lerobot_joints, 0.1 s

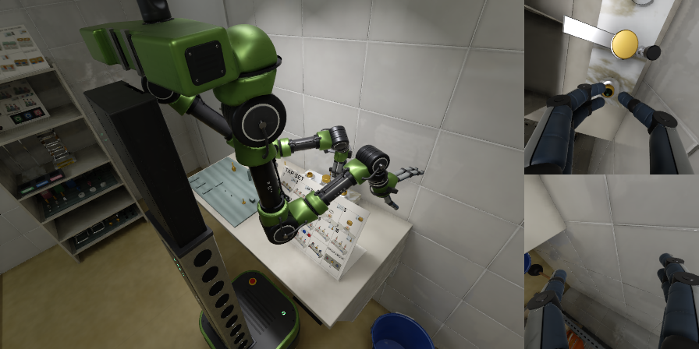R joints 24 -1 120 -6 -99 -5, 539 -437 294, 78 -37 -50, 51 -9 86, 126, tips 0 -75 146, 12 74 147, -12 74 147. L joints -39 35 59 -30 -70 -126, 596 -138 178, -5 0 -100, 98 19 -5, 17, tips 0 18 145, 12 -17 146, -12 -17 146. Torso joints 770. Base. Camera -227 -632 939, 48 63 -61, 73 -67 -12
{"right_j1.pos": 23.5, "right_j2.pos": -1.4, "right_j3.pos": 120.3, "right_j4.pos": -5.8, "right_j5.pos": -98.9, "right_j6.pos": -5.2, "right_grip.pos": 100, "right_thumb_x.pos": 0.0, "right_thumb_y.pos": -74.9, "right_thumb_z.pos": 145.6, "right_index_x.pos": 11.5, "right_index_y.pos": 73.7, "right_index_z.pos": 146.7, "right_middle_x.pos": -11.5, "right_middle_y.pos": 73.7, "right_middle_z.pos": 146.7, "left_j1.pos": -39.1, "left_j2.pos": 34.6, "left_j3.pos": 58.6, "left_j4.pos": -29.7, "left_j5.pos": -70.5, "left_j6.pos": -125.5, "left_grip.pos": 14, "left_thumb_x.pos": 0.0, "left_thumb_y.pos": 17.6, "left_thumb_z.pos": 145.3, "left_index_x.pos": 11.5, "left_index_y.pos": -16.8, "left_index_z.pos": 146.4, "left_middle_x.pos": -11.5, "left_middle_y.pos": -16.5, "left_middle_z.pos": 146.4, "t1.pos": 769.5, "forward.pos": 0.0, "left.pos": 0.0, "turn_left.pos": 0.0}

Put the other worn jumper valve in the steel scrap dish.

{"right_j1.pos": 23.5, "right_j2.pos": -1.4, "right_j3.pos": 120.3, "right_j4.pos": -5.8, "right_j5.pos": -98.9, "right_j6.pos": -5.2, "right_grip.pos": 100, "right_thumb_x.pos": 0.0, "right_thumb_y.pos": -74.8, "right_thumb_z.pos": 145.6, "right_index_x.pos": 11.5, "right_index_y.pos": 73.6, "right_index_z.pos": 146.8, "right_middle_x.pos": -11.5, "right_middle_y.pos": 73.6, "right_middle_z.pos": 146.8, "left_j1.pos": -41.5, "left_j2.pos": 39.7, "left_j3.pos": 44.2, "left_j4.pos": -29.5, "left_j5.pos": -59.3, "left_j6.pos": -125.7, "left_grip.pos": 14, "left_thumb_x.pos": 0.0, "left_thumb_y.pos": 17.7, "left_thumb_z.pos": 145.3, "left_index_x.pos": 11.5, "left_index_y.pos": -17.0, "left_index_z.pos": 147.0, "left_middle_x.pos": -11.5, "left_middle_y.pos": -16.6, "left_middle_z.pos": 146.4, "t1.pos": 769.5, "forward.pos": 0.0, "left.pos": 0.1, "turn_left.pos": 0.0}
